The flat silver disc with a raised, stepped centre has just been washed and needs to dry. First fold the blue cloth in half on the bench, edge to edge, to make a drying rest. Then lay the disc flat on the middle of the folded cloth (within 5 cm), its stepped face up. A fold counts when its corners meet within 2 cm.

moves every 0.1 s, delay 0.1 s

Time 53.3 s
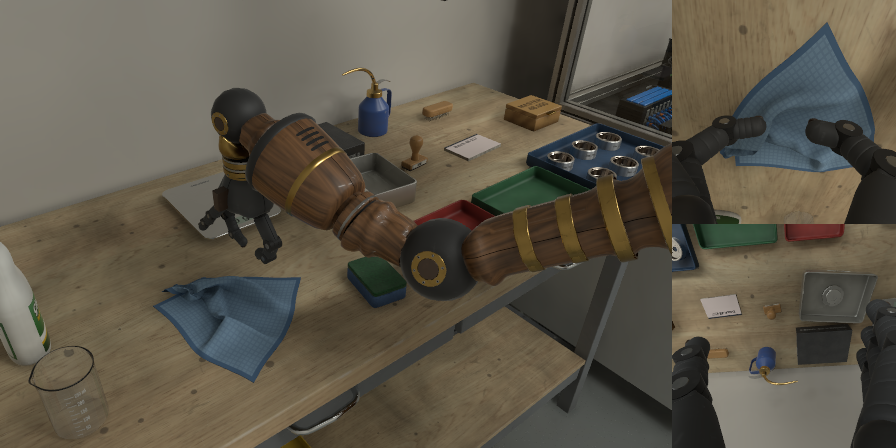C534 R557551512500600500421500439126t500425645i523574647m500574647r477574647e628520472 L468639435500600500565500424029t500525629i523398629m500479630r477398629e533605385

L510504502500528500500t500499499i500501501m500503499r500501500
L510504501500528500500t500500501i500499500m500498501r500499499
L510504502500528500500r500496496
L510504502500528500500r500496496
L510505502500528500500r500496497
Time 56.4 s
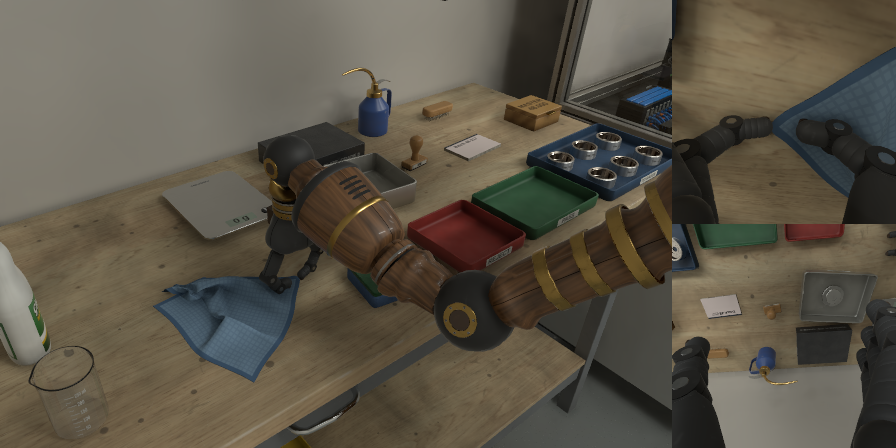C534 R557551512500600500421500439126t500425645i523574647m500574647r477574647e628520472 L484657438500600501431501428016t500518628i523397629m500484630r477397629e544620380

L498500498t500497501m500505500
L498500498t500497500m500505500
L498500498t500497501m500505500
Lt500497500m500505500
L499500499t500497501m500505500
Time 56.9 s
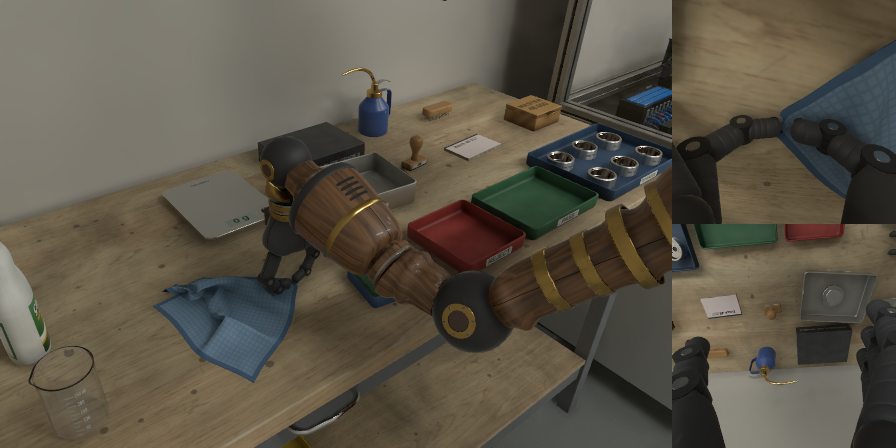C534 R557551512500600500421500439126t500425645i523574647m500574647r477574647e628520472 L483657437500600501431501428006t500515628i523397629m500490630r477397629e543620379

Lt500496500m500505500
Lm500505500
Lt500496501m500505500
L501501500t500501500m500501499
Lt500497498i500502502m500506496r500502502
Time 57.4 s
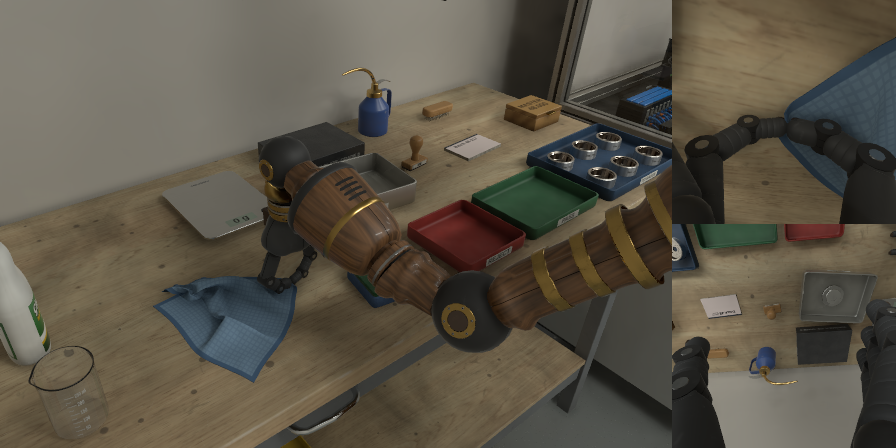C534 R557551512500600500421500439126t500425645i523574647m500574647r477574647e628520472 L483657437500600501431501428000t500511629i523397629m500495632r477397629e543620379

L500500500t500494496i500506505m500510493r500506505
L500493499t500493496m500512493
L500485498i500506505r500506505
L500481497t500493496i500506505r500506505
L500482497499500501500i500506505r500506505
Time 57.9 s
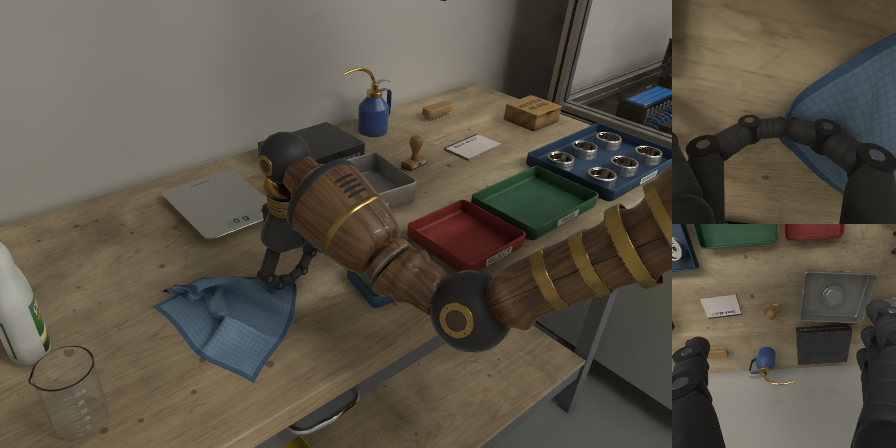C534 R557551512500600500421500439126t500425645i523574647m500574647r477574647e628520472 L483654436501600501431501428000t500511629i523403634m500496631r477403634e542619379

L499489499i500507505r500507505
hold
L500499500
Li500503502r500502501
L500498498501499500500i500504502r500503502
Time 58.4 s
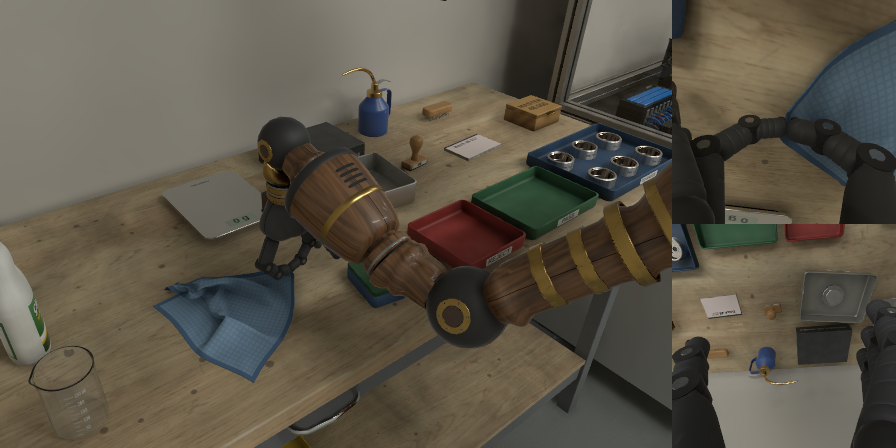C534 R557551512500600500421500439126t500425645i523574647m500574647r477574647e628520472 L483649436500600500431500428000t500511629i523411640m500496631r477411640e541618379

L499491492502495501500
L497483485504491502500r500503502
L496480479505489502500i500504502r500501500
L496481476504488501500i500504502r500499499
L496484476503486499500i500504502r500500499
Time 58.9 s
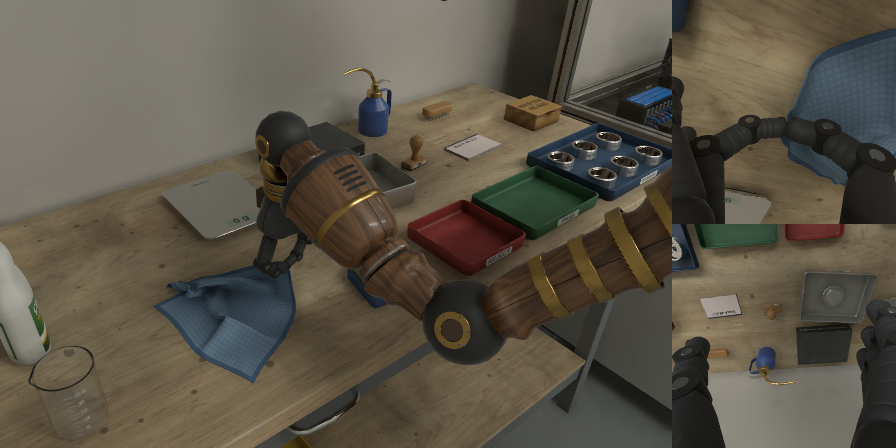C534 R557551512500600500421500439126t500425645i523574647m500574647r477574647e628520472 L481643430497600505440502420000t500511629i523415642m500496631r477415642e539617370

L495487476502485497500i500504502r500503501
L494491474500484496500r500505502
L493493473500483495500r500506503
L492496472500484496500i500502500r500506503
L491500471501485497500r500504502
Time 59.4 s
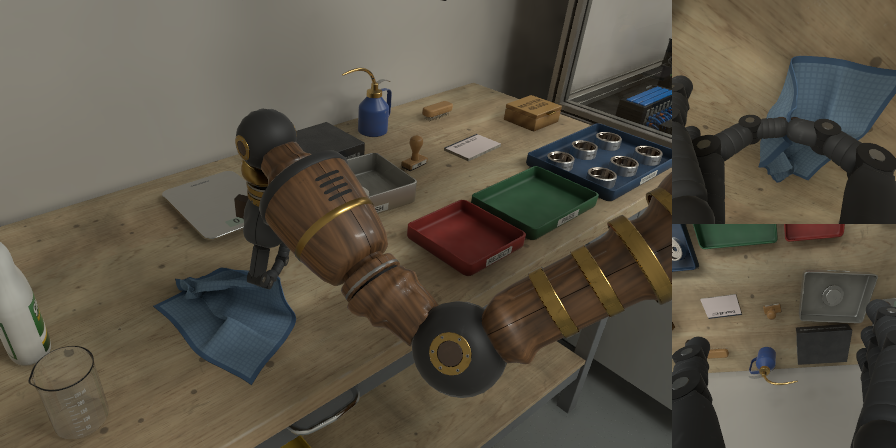C534 R557551512500600500421500439126t500425645i523574647m500574647r477574647e628520472 L478637416500600507466506406000t500511629i523420645m500496631r477419643e533611355

L489504469502486498500i500501500
L487506469502488499500
L488506472502490500500
L490506477502491500500
L494503487
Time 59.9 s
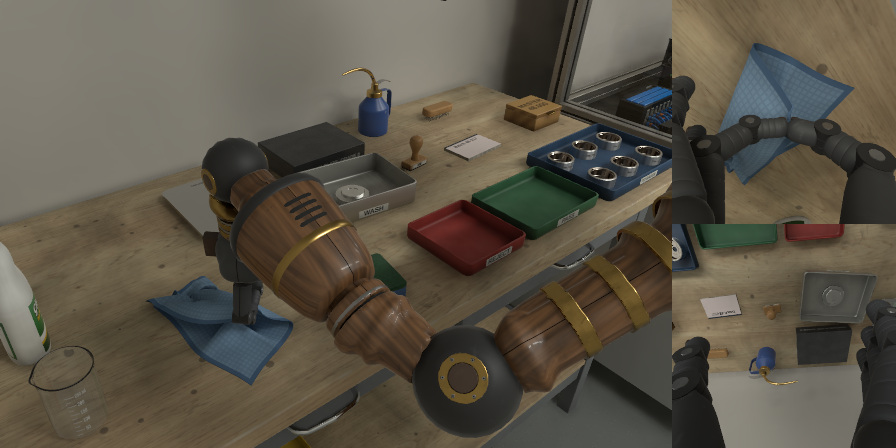C534 R557551512500600500421500439126t500425645i523574647m500574647r477574647e628520472 L472639400501600510491510401000t500511629i523422645m500496631r477422645e531603337

L498501496500498500500
L500500500
hold
hold
hold
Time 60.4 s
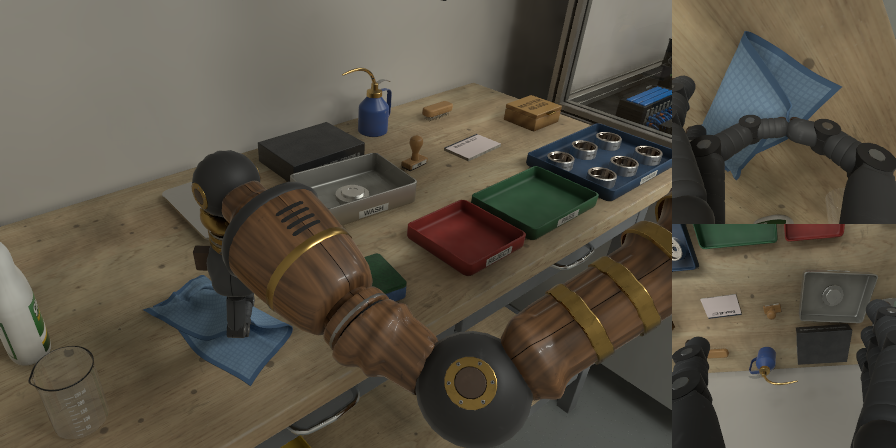C534 R557551512500600500421500439126t500425645i523574647m500574647r477574647e628520472 L470640397500599511496511401000t500511629i523422645m500496631r477422645e531600333

L500504489500498500500
L501508480500496500500
L501512478500497500500
R501499498 L501516480500498500500
L501517484
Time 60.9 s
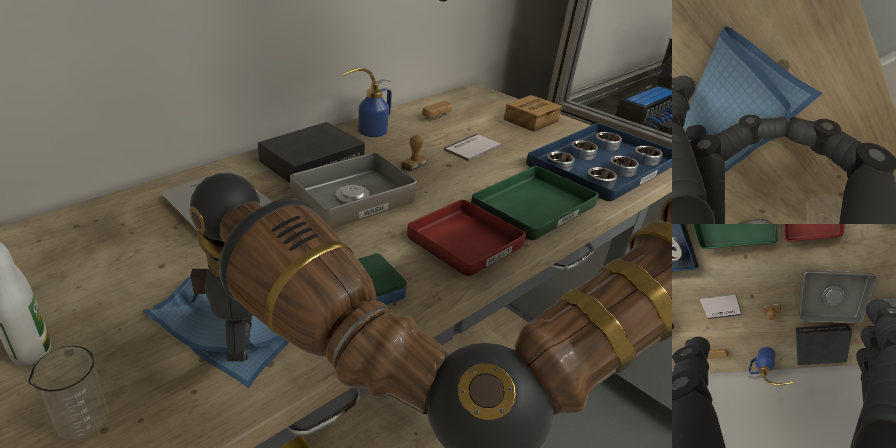C534 R557551512500600500421500439126t500425645i523574647m500574647r477574647e628520472 L470645389500599510500510401000t500511629i523422645m500496631r477422645e532596325

R501499501 L501517489
L500517494
L501515496
L501509497
hold
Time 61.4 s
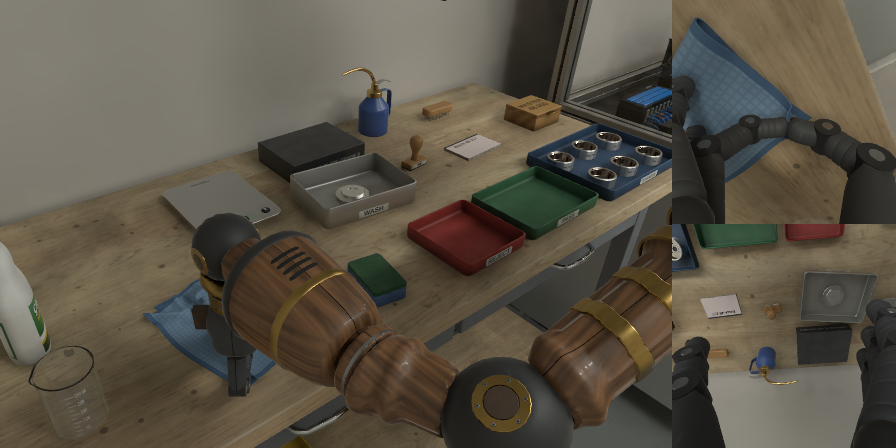C534 R557551512500600500420500439126t500425645i523574647m500574647r477574647e628519471 L471654384500599510501510401000t500511629i523422645m500496631r477422645e534595320

L501499498
R500500500
hold
hold
L500497500503501500500
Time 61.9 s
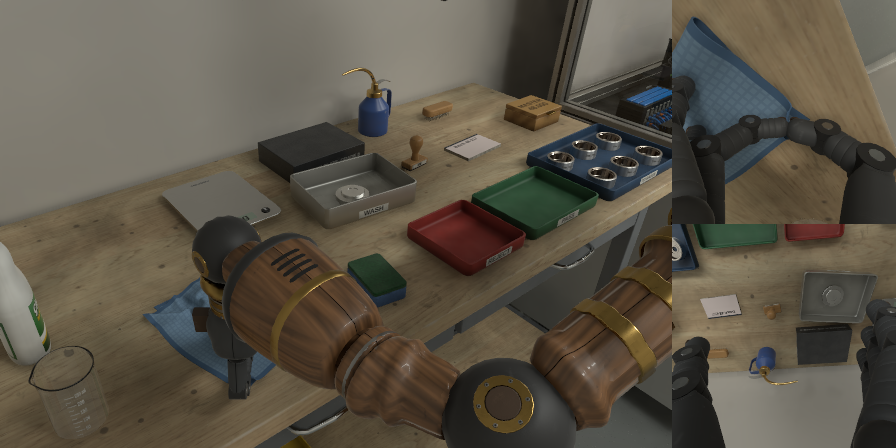C534 R557551512500600500421500439126t500425645i523574647m500574647r477574647e628520472 L471654384500599510501510401000t500511629i523422645m500496631r477422645e534595320

L500494499506502500500
L499492498507502500500
L499492499507502500500
L499492499507502500500
L500493499507502499500
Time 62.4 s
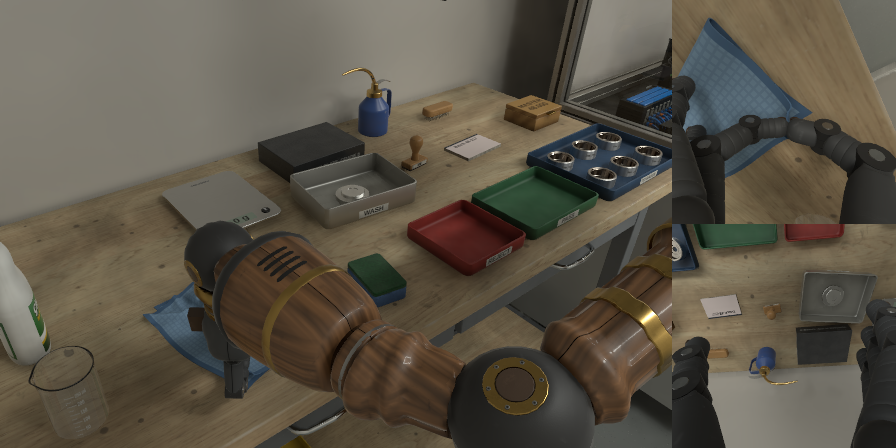C534 R557551512500600500421500439126t500425645i523574647m500574647r477574647e628520472 L470651383500598521497521402000t500511629i523422645m500496631r477422645e533586314

L500495500
hold
hold
L500500500
hold
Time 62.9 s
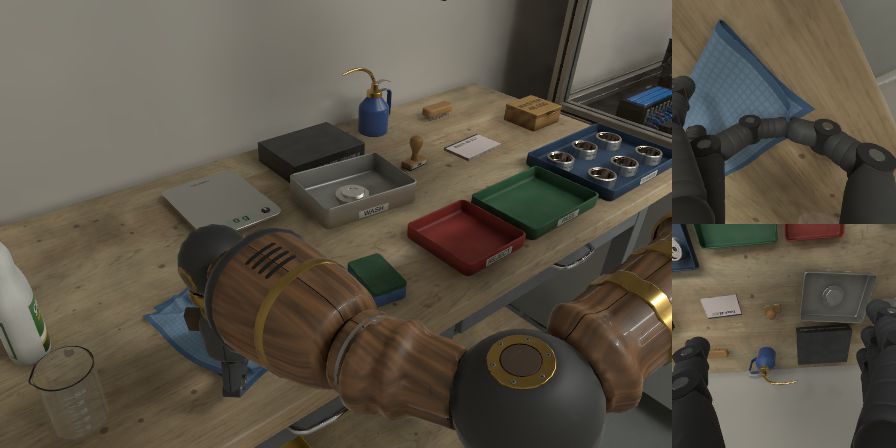C534 R557551512500600500421500439126t500425645i523574647m500574647r477574647e628520472 L470649384501597526496526403000t500511629i523422645m500496631r477422645e532579312

L500500498t500498497i500494497m500504495r500494497
L500501496499500501500t500506499i500486492m500492498r500484491
L500501495498500501500t500512501i500481489m500484499r500481489
L501501495497500500500t500513502i500485490m500482501r500484489
L501501496t500509501i500489492m500488501r500489491
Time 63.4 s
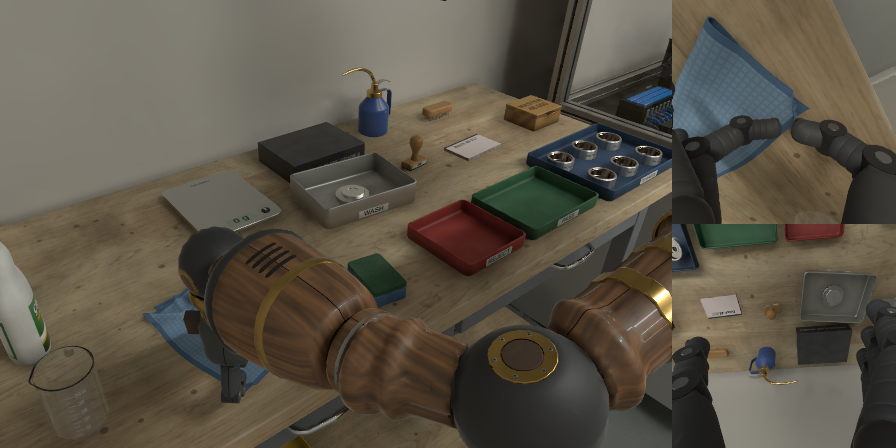C534 R557551512500600500421500439126t500425645i523574647m500574647r477574647e628520472 L470650382501597524496524403012t500517629i523407637m500487630r477406636e532578311

L500501496498500500500t500504500i500492494r500495496
L499501495497500500500
L500501495
L501500495498500500500r500496496
L501499496497500500500
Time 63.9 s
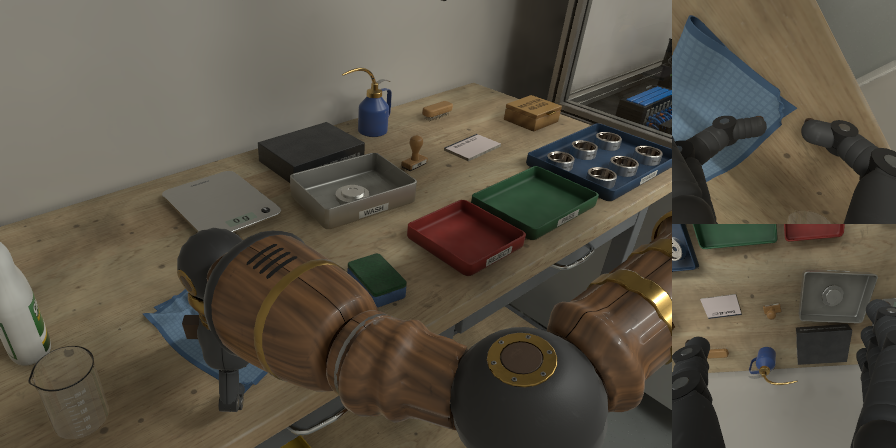C534 R557551512500600500421500439126t500425645i523574647m500574647r477574647e628520472 L470650380501598520496520402026t500523629i523397629m500479630r477400632e533579312

L500495496496500500500r500497497
L499490497496500501500r500496496
L497485502495500501500r500496496
L495483507493500500500
L492486514494498500500
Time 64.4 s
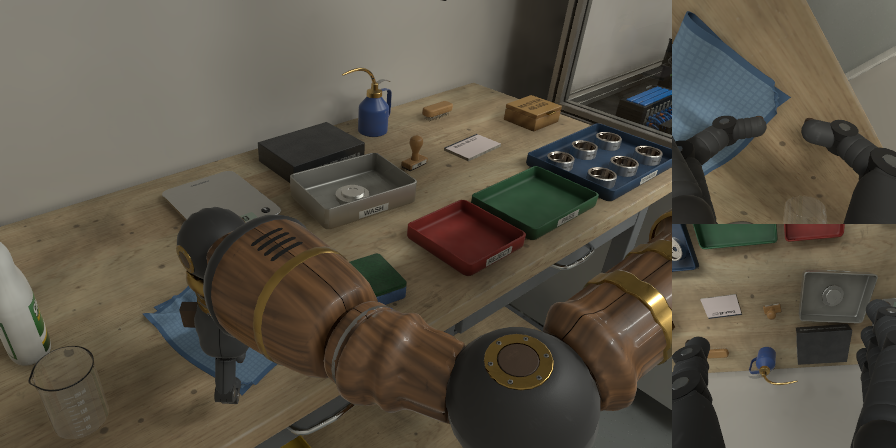C534 R557551512500600500421500439126t500425645i523574647m500574647r477574647e628520472 L469646379500599512496512401027t500523629i523397629m500479630r477400632e532580313

L489490520495498500500
L488491522495498500500
L488491523495498500500
L488491523495498501500
L492493518497498501500
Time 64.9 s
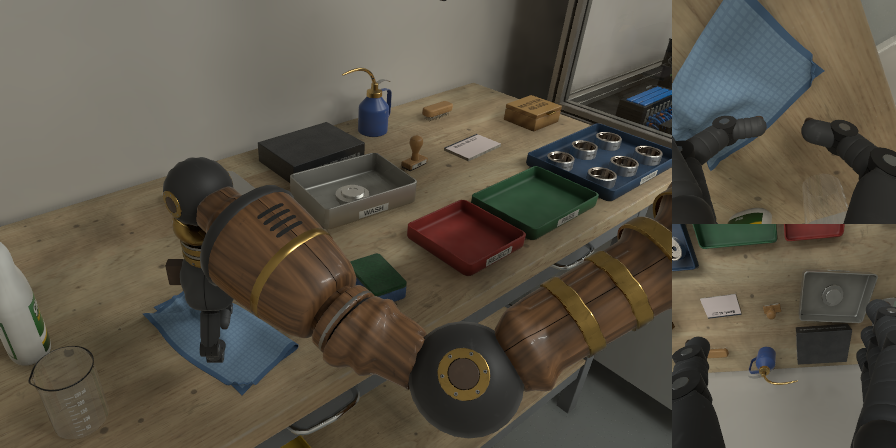C534 R557551512500600500421500439126t500425645i523574647m500574647r477574647e628520472 L463640389501600502500502400027t500523629i523397629m500479630r477400632e530599335

L497496508
hold
hold
L499500501
L491501508
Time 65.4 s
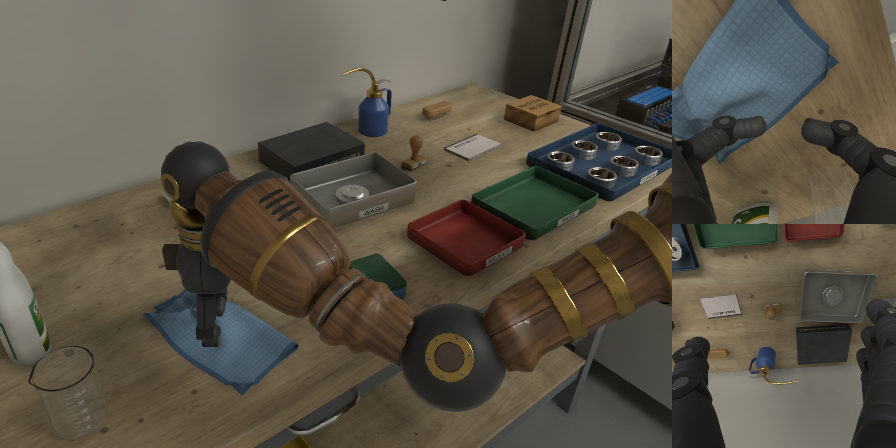C534 R557551512500600500421500439126t500425645i523574647m500574647r477574647e628520472 L461639392500600501501501400027t500523629i523397629m500479630r477400632e529602344

L482502515500499500500
L473503522501498500500
L469503526501498500500
R501499499 L473502524501498501500
R500500499 L477502519
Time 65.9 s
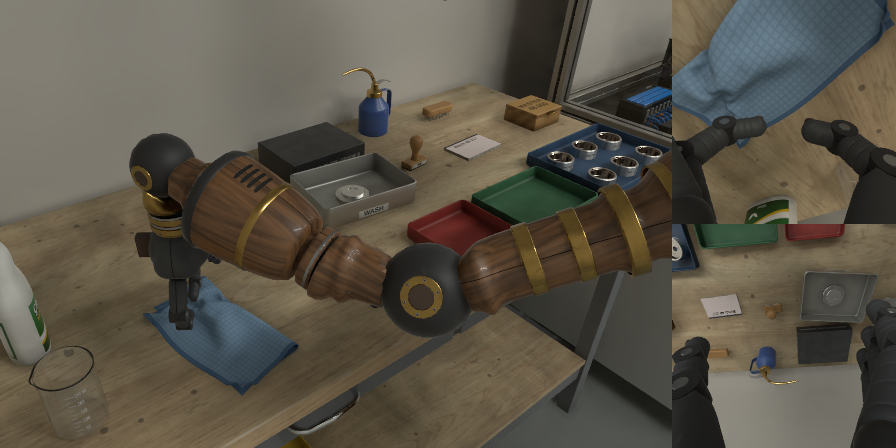C534 R557551512500600500420500439126t500425645i523574647m500574647r477574647e628519472 L449640403501600502504502400027t500523629i523397629m500479630r477400632e525598364

L479502516501499501500
L481503515501499503500
L481504515502498505500
L481505515503498506500
L482507516504498509500
